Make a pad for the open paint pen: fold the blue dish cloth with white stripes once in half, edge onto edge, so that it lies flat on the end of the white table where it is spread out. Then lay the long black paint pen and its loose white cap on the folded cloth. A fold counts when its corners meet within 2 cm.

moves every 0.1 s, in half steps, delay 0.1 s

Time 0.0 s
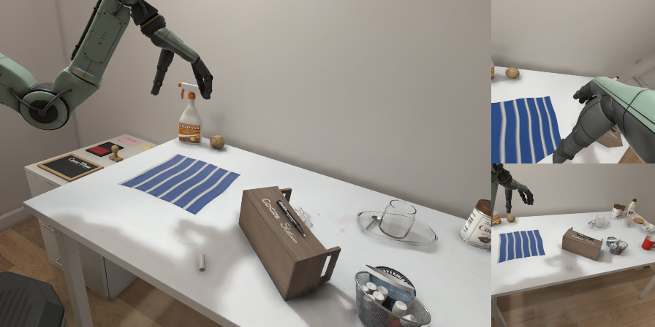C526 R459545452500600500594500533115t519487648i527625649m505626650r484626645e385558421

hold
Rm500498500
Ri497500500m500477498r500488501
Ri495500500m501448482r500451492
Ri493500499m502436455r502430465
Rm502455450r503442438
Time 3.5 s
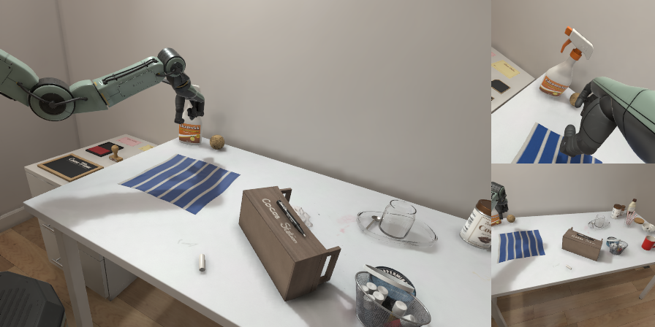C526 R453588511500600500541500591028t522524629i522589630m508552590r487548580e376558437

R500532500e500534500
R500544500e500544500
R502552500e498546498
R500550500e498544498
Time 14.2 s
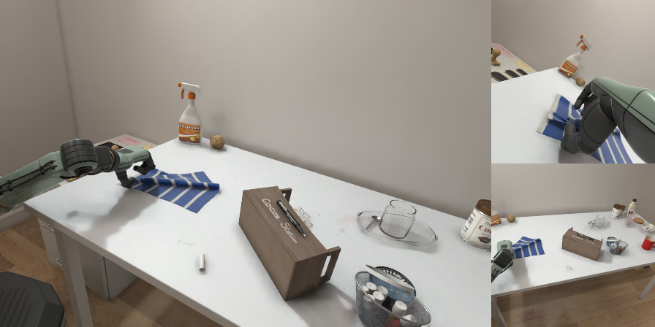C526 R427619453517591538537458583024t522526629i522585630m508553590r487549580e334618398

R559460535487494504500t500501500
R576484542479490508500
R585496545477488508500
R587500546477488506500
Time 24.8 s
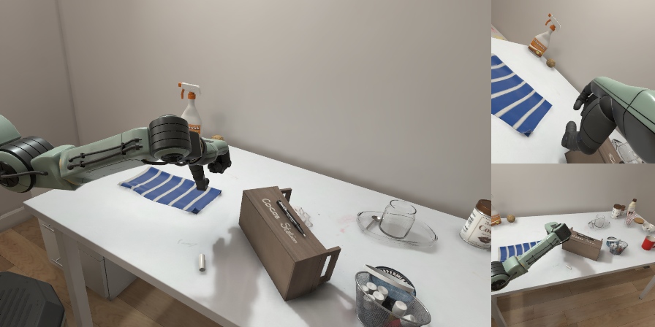C526 R490592416522594525531469590017t522531629i523581631m508552589r487549580e393578384

R544458470490534500500
R549470465490534500500
R553482463490534502500
R556492458490534500500
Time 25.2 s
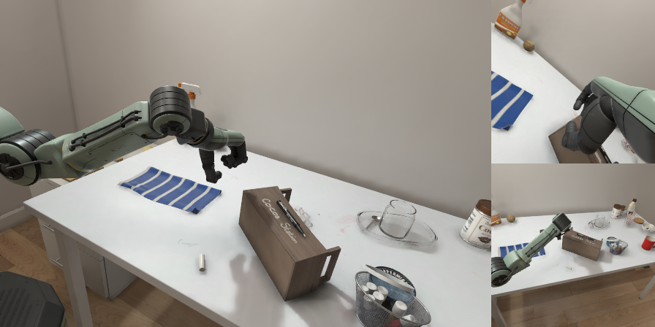C526 R500584409525596512554476580017t522531629i523581631m508552589r487549580e396574384

R559500456490534500500
R561502455490534500500
R561504455490534500500
R561504455490534500500
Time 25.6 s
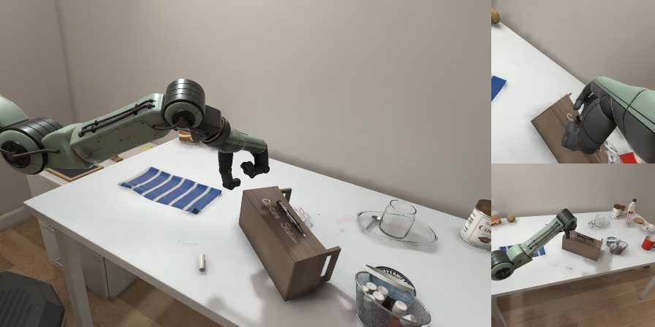C526 R513584398525597499574482565017t522531629i523581631m508552589r487549580e400567385

R563502455488534500500
R560502458488532500500
R553502463489530498500
R542502471491524497500
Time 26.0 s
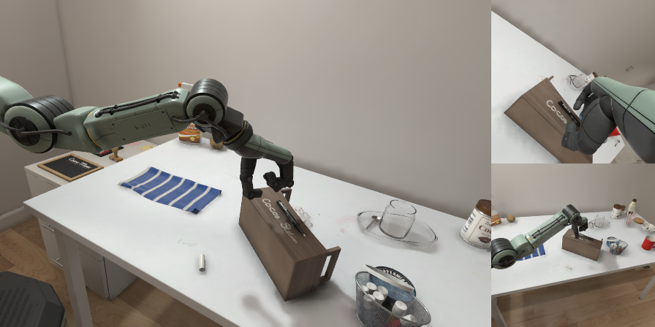C526 R526584388522597486588487546017t522531629i523581631m508552589r487549580e406555386

R533502478494518499500
R518502487
R506502497498502498500
R500504500
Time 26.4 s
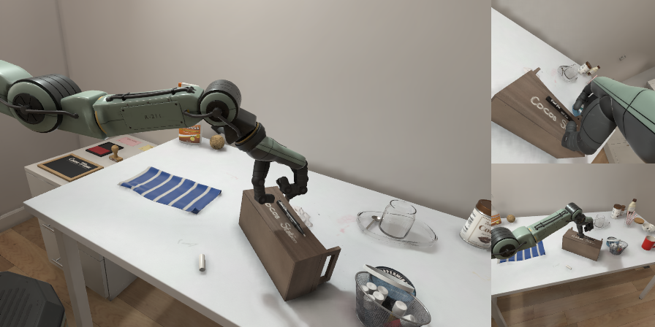C526 R532584383520596481593488536017t522531629i523581631m508552589r487549580e409544387

hold
hold
hold
R480500513499488504500
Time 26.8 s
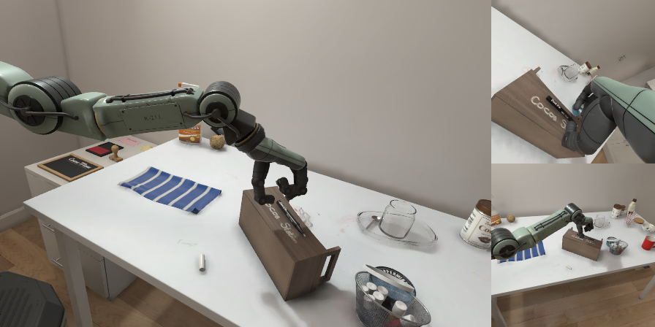C526 R532585384520596480592488536017t522531629i523581631m508552589r487549580e409545387

R460498527497474509500
R451500535498468511500
R449500535498466512500
R447500535498464512500
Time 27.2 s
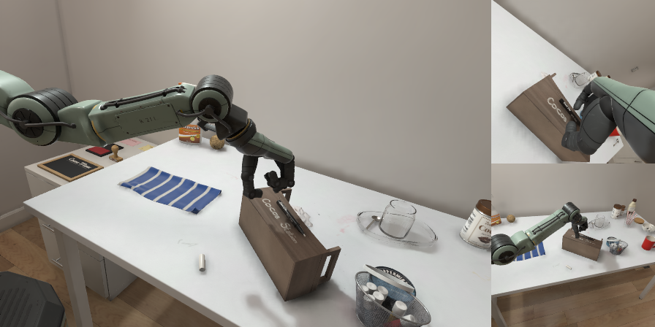C526 R523585389519597482585494553017t522531629i523581631m508552589r487549580e407551387

R447500535500464512500
R447502535500466514500
R447498537498466514500
R447500537498466514500
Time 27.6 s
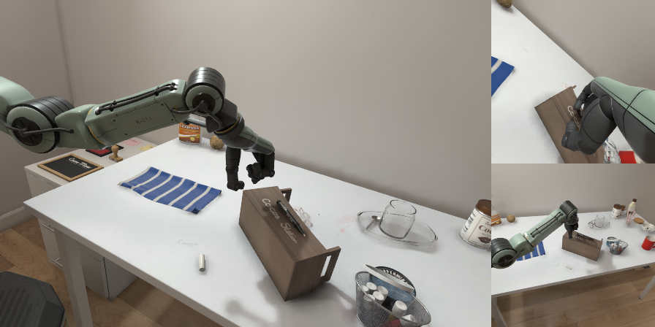C526 R512585397515598485568501573017t522531629i523581631m508552589r487549580e406556387

R447500537498466514500
R447500537498464514500
R449502537498464512500
R451516537500466512500
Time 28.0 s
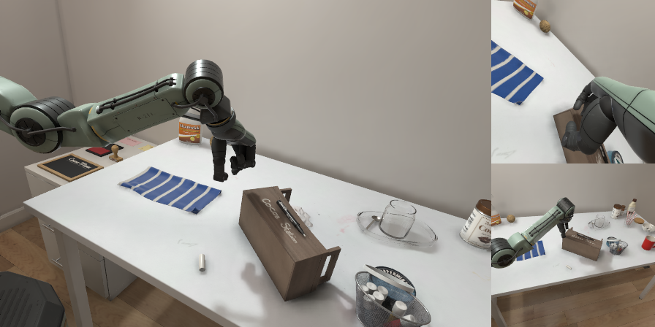C526 R500585405510598486546508588017t522531629i523581631m508552589r487549580e405556389

R453534534500470512500
R457554532498472512500
R458568529498472512500
R458576529500474510500
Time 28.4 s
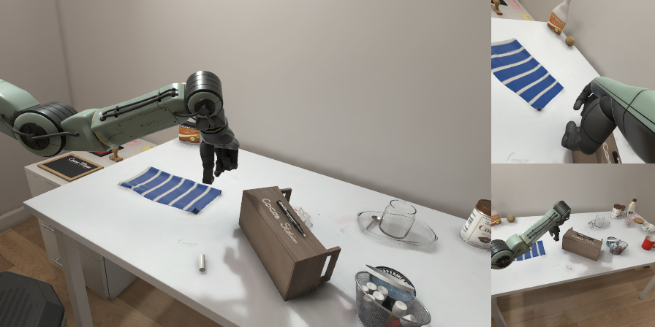C526 R490594413505599487524512596017t522531629i523581631m508552589r487549580e404560392

R462574527499474508500
R464570526499476508500
R465566524499478508500
R474558516499484506500
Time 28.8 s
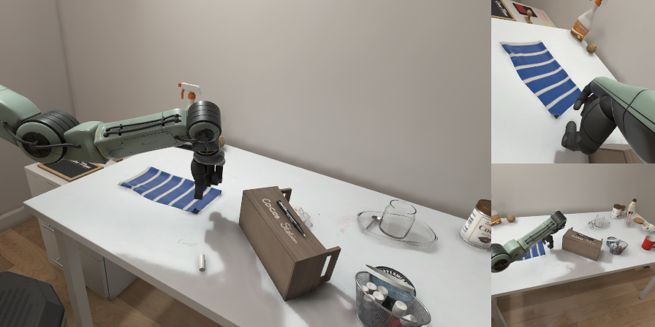C526 R482610419502599487504513599017t522531629i523581631m508552589r487549580e401566395

R487548508499492504500
R494544503
R500542498500498500500
R501534492
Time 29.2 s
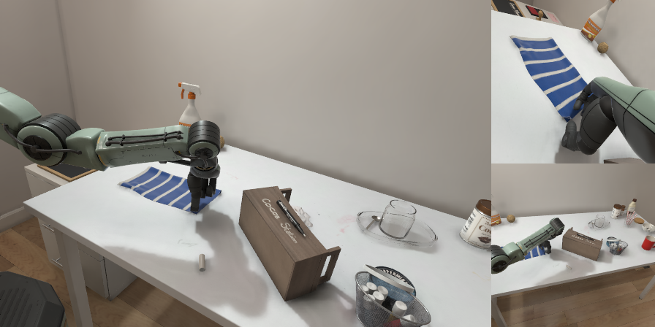C526 R479621420500599486498514599017t522531629i523581631m508552589r487549580e400569397

R504524485
R505514479
R506504475
R506500473
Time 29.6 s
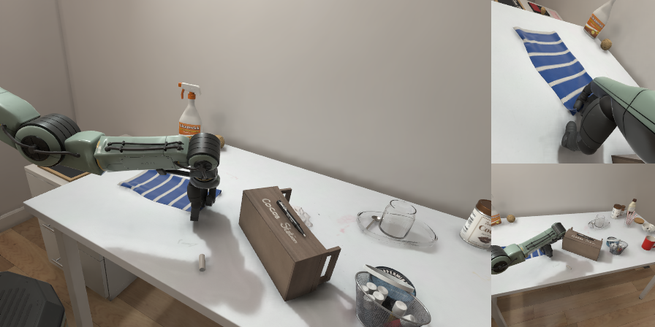C526 R480626417500599486497514599017t522531629i523581631m508552589r487549580e400568395

R504502475
R504500475
R506496475
R506482475
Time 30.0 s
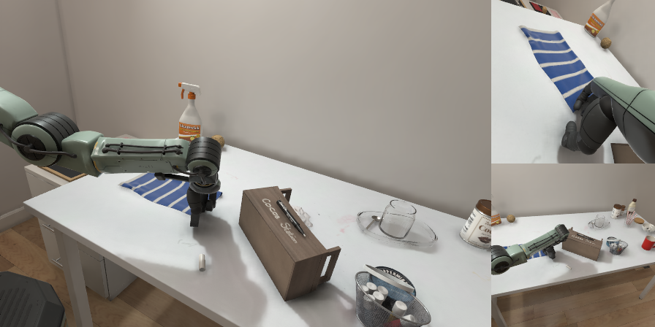C526 R481626411500599486497514599017t522531629i523581631m508552589r487549580e401567392

R507466479500502498500
R510454488503506495500
R515446495509508490500
R523436502511514484500
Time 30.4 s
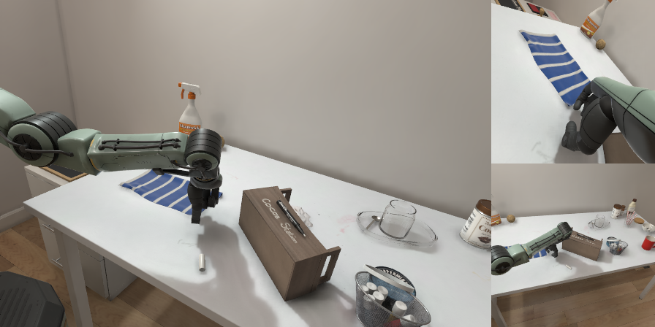C526 R483618407503599488501512599017t522531629i523581631m508552589r487549580e401565390

R528432510513518480500
R526438512513518482500
R522450511513514484500
R517462507510510488500
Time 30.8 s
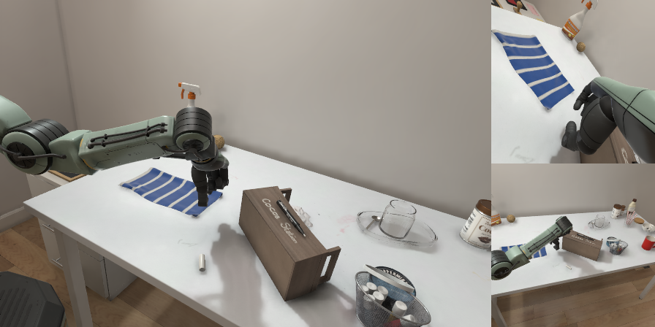C526 R489604409515599496514502599017t522531629i523581631m508552589r487549580e399569388

R513472504507508491500
R507486503
hold
hold
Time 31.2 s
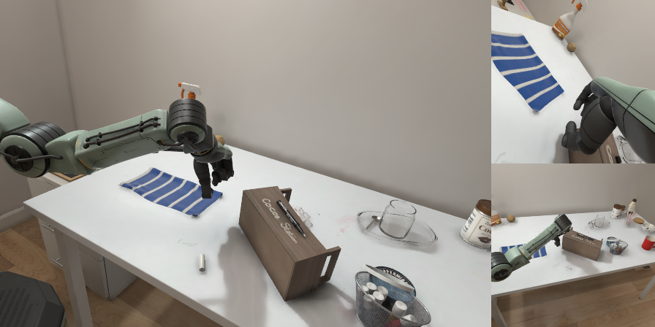C526 R492599410521598499518497598017t522531629i523581631m508552589r487549580e398571387

hold
R507484495500504500500
R515470491500510500500
R522462486502520498500
R526462484501530496500
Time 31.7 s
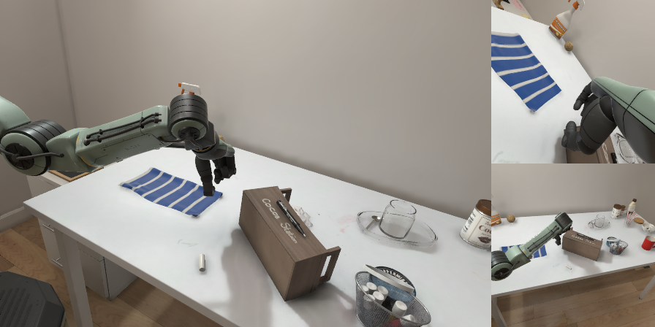C526 R493596409521598499522497598017t522531629i523581631m508552589r487549580e399569387

R533462478501534496500
R538464475501534496500
R542470473501532496500
R546478470499532496500
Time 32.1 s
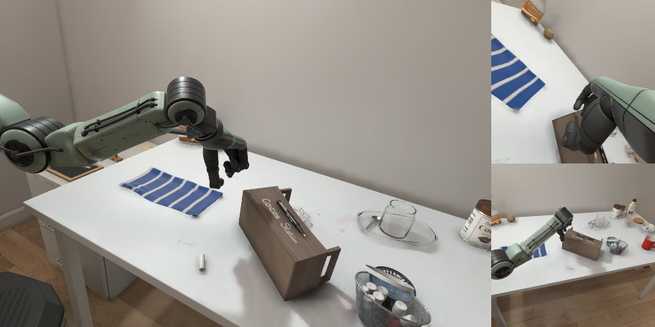C526 R501587404523597495545495589017t522531629i523581631m508552589r487549580e400567386

R548486470499534496500
R546494472501534496500
R548498470501534494500
R549500467499534494500
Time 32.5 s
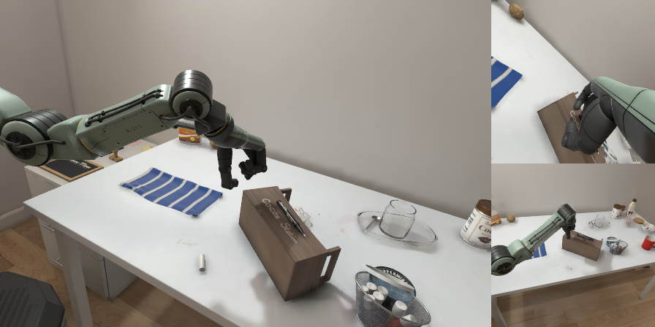C526 R511584398522597490566493575017t522531629i523581631m508552589r487549580e403562386

R551502467499534496500
R552502469499534496500
R552504469499534494500
R550504469499532494500
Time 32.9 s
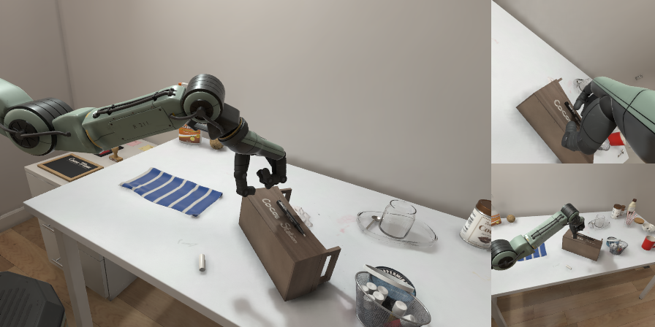C526 R522584390521597485583491555017t522531629i523581631m508552589r487549580e406555386

R540502475499526494500
R529500481499518496500
R516500489499510496500
R506500497
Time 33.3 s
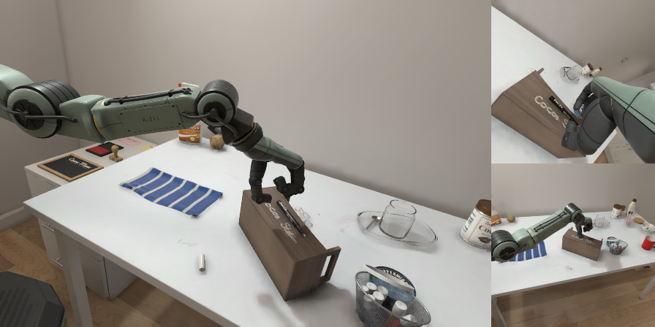C526 R531585384520596481592489538017t522531629i523581631m508552589r487549580e409546386

hold
hold
R513512506487502494500t500499500i500501500
R526524512474504488500t500498500i499502500
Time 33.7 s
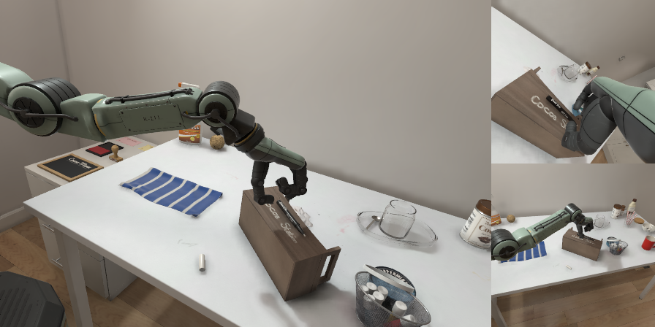C526 R532585383521596480592488536017t522531629i523581631m508552589r487549580e409546387

R529532517469506485500
R527532516471504485500i500501500
R516534511482502489500
R505534503t500502500i500498500
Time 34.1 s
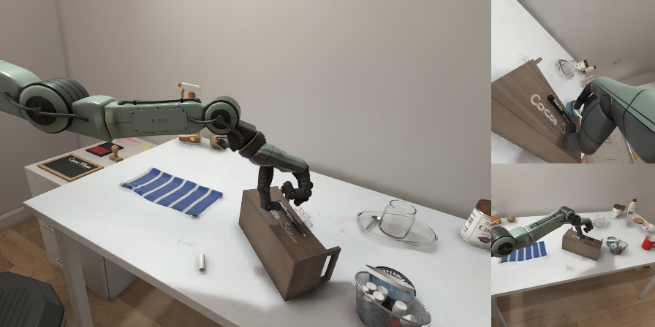C526 R538590385528588461592486536019t522530629i523583631m508552589r487549580e409547394

R494528499505498503500t500505500i500495500
R485518494513498508500i501495500
R478508489520498509500i501495500
R474504488522496511500
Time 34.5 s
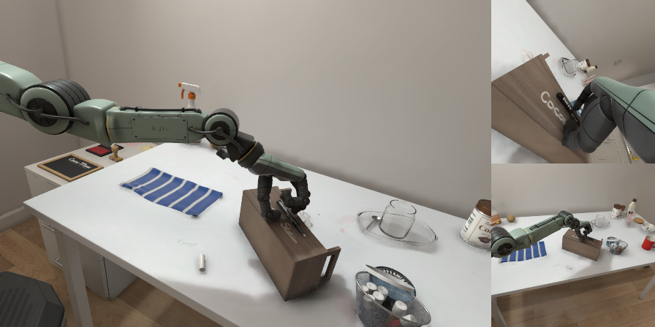C526 R537596385528589463592486536014t522533629i523579631m508552589r487549580e408548393

R475500486522496512500t500501500i500499500
R478502489520496511500t500498499i500499499
R487500494513498506500t500500499i500497499m500500499r500500499
R496502499i500496499m500500496r500500496
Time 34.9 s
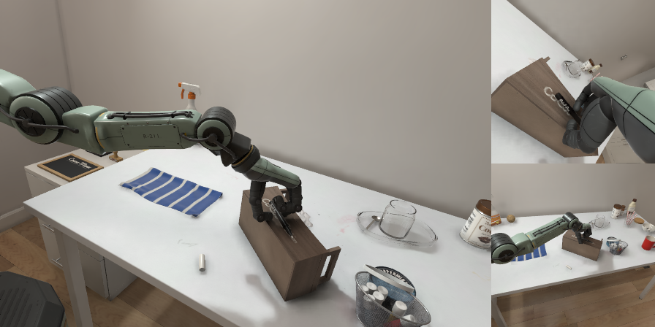C526 R531597383522595478592487536011t522535629i524577631m508552589r487549580e407551388

R500500500500500502500t501502499
R500500500t500503499i500497499m500500496r500500496
Rt500501501i500503501m500500503r500500503
Ri499504501m500499504
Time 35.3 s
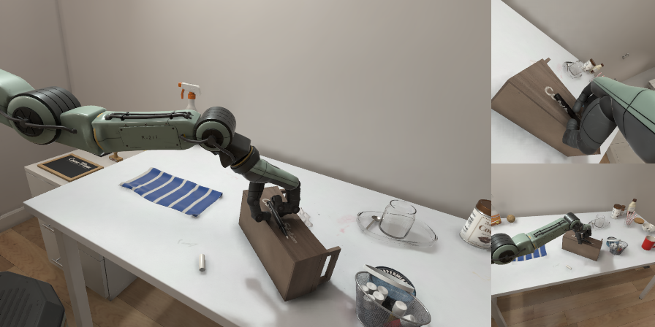C526 R531597383521596480592488536008t523536627i524573629m508553585r487549575e407550387

Ri499505502r500500504
Ri500501500m500500502
R500502500
R500506500
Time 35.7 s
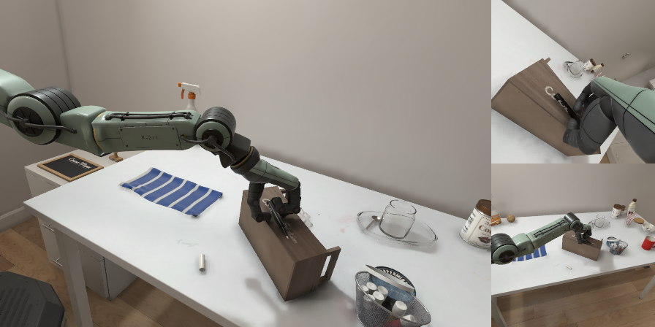C526 R531597383520596480592488536009t522536629i523577631m508552589r487549580e407550387

R500510500
R500514500
R500516500
R502500500
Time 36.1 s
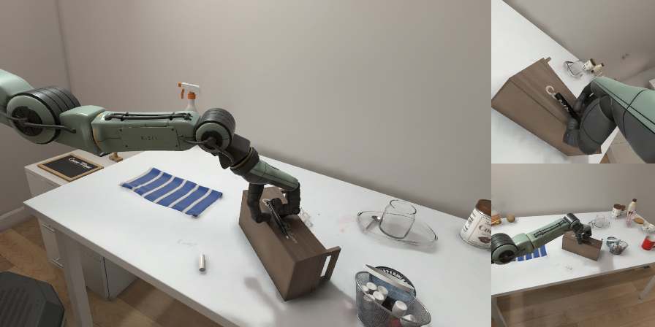C526 R531598383521596480592488536009t522537628i524577630m508552590r487549580e407550387

R502500500
hold
hold
hold
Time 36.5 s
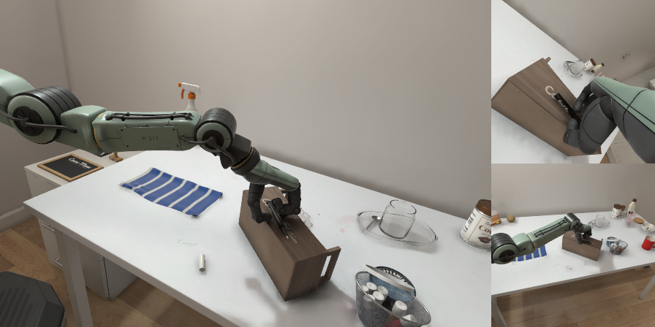C526 R531598383520596480592488536009t522537628i524577630m508552590r487549580e407550387

hold
Rt500502500i500498500
Rt500504500i500495500
hold
Ri500495500
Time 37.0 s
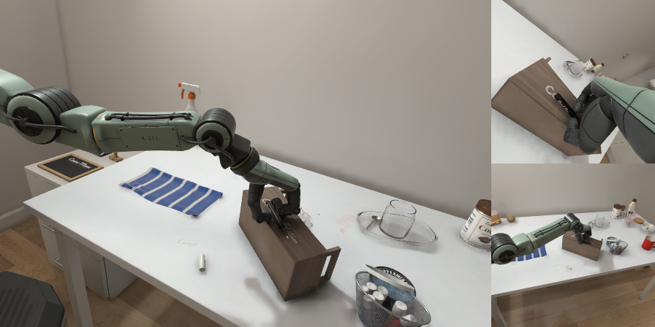C526 R531598383520596480592488536005t522539628i524574630m508552590r487549580e407550387

Ri500495500
Ri500495500
R500502500t500503500i500501500
R500504500t501500500i500499499m500500499
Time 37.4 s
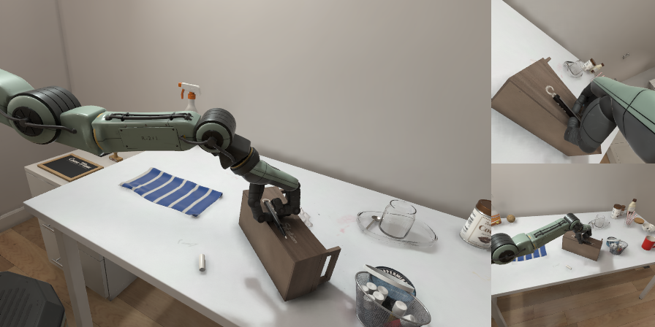C526 R531598383520596480592488536001t522540628i524569631m508552590r487549580e407550387

R500506498t501502499i501497498m500500497r500500497
R502508498i501495498m500499496r500500496
Rt501503499i501495498m500500496
R500508500m500500496r500500497
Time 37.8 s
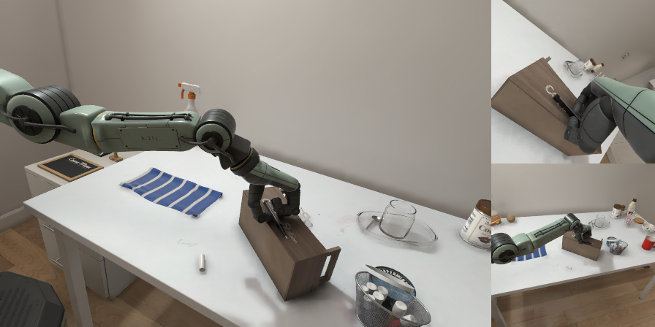C526 R531598383520596480592488536000t522541628i525569630m508552587r487549576e407550387

Rm500500496r500500497
Rm500500496r500500497
Rm500500496r500501497
Rm500500496r500501497
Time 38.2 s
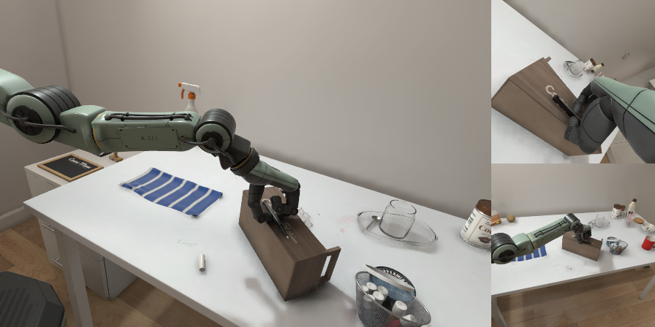C526 R531598383520596480592488536000t522541627i525568630m508552581r487549573e407550387

hold
R500504500m500501497r500501497
R498496500
R495484505
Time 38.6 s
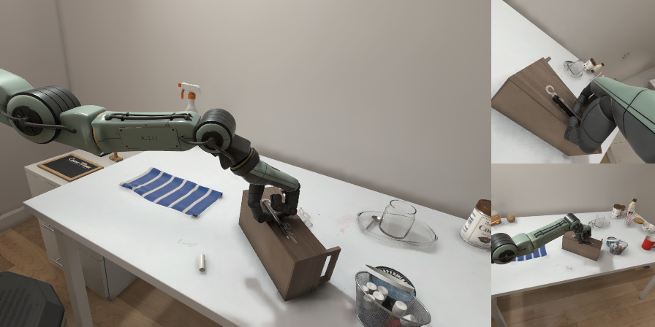C526 R531598383520596480592488536000t522541628i525568630m508553577r487550569e407550387

R488470510500498500500m500501499r500501499
R477466518500494500500
R461478531500488500500
R450488539500486500500
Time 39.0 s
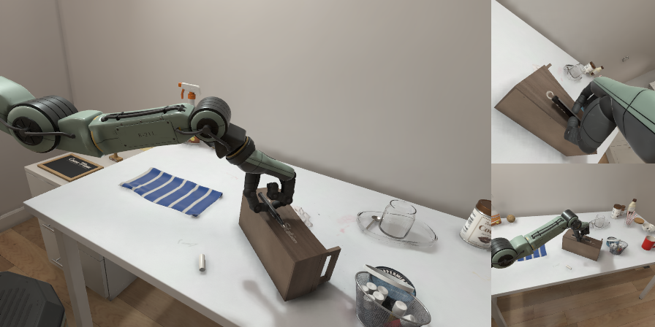C526 R527592386521596481591488539001t522541628i525568630m508554576r487551568e406555387

R441494546500484500500
R434496552500480502500
R426500557500478502500
R421500560500478502500
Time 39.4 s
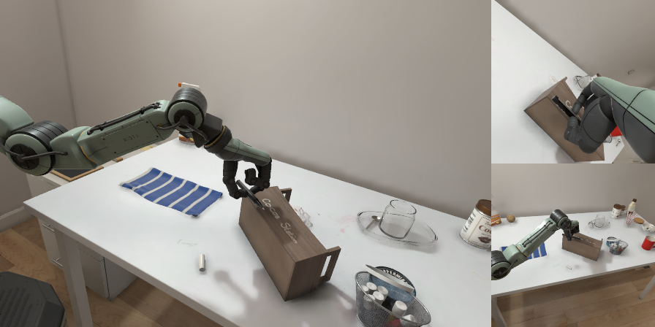C526 R513591397525596484585487551001t522541628i525568630m508554576r487551568e398571390

R417504563501476504500
R418504565501476504500
R419512564500476502500
R419522564500478502500
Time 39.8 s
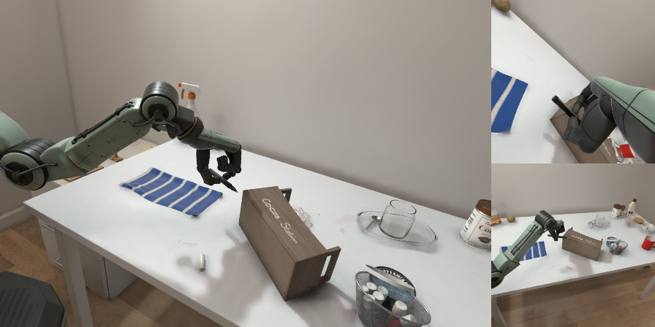C526 R495591411527595488575487565001t522541628i525568630m508554576r487551568e389584394

R419532562501480504500
R423538560501480504500
R425540559500480502500
R423542560500480502500
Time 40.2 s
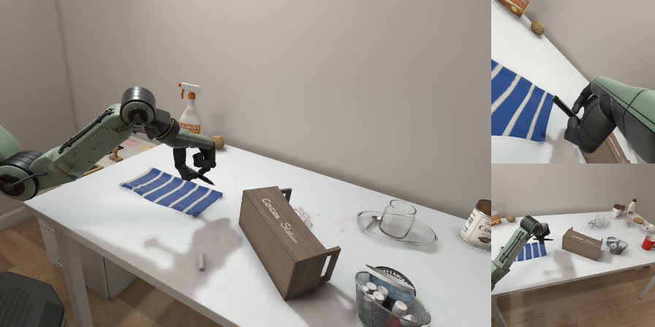C526 R478599424528596492564487576001t522541628i525568630m508554576r487551568e378595399

R423542562500480502500
R423542562500480502500
R425542559500480502500
R426542557500480502500
